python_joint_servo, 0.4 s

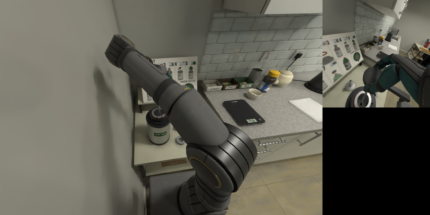R joints -87 4 -54 77 -44 96 121, 442 105 1218, 46 0 -89, 9 -100 4, 51, tips 13 5 105, 18 67 105, 4 70 105. Torso joints 505. Base. Camera 20 149 1480, 70 -9 -71, -13 -99 0
arm.servo_j([-1.523, 0.076, -0.940, 1.346, -0.763, 1.681, 2.104])
arm.gripper.move(0.051)
arm.move_thumb(0.013, 0.005, 0.105)
arm.move_index(0.018, 0.067, 0.105)
arm.move_middle(0.004, 0.070, 0.105)
torso.move(0.505)
base.move(0.000, 0.000, 0.000)

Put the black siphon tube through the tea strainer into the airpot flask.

arm.servo_j([-1.541, 0.020, -0.909, 1.522, -0.799, 1.616, 2.232])
arm.gripper.move(0.036)
arm.move_thumb(0.013, 0.018, 0.104)
arm.move_index(0.018, 0.059, 0.104)
arm.move_middle(0.004, 0.064, 0.104)
